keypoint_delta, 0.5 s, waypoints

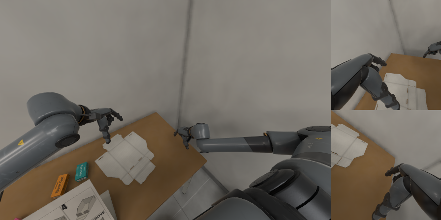R 104 608 425, -1 100 0, -51 0 86, 71, tips 17 -13 122, 29 105 124, 6 44 75, -13 40 67. L -220 360 311, 20 98 0, -2 0 -100, 71, tips 17 13 122, 29 -105 124, 6 -44 75, -13 -40 67. Base. Camera 759, 0 64 77, 100 0 0

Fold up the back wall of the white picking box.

R314543488514501513484499491t500500500i500500500m500500499r500500500 L499500500501500495501500504t500500500i500500500m500500500r500500500 B500500500
